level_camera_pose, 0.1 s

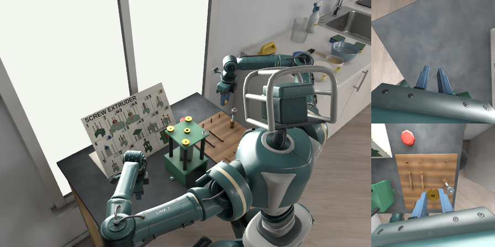R 209 897 1134, -1 100 1, 61 0 79, 29. L -164 1005 675, -1 100 1, -13 -1 99, 22. Base. Camera 1090, 1 68 73, 100 -2 0
R552724533499600501561500579029 L459751419499600501487499599022 B500500500

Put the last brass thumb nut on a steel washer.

R549722527499600501532500595000
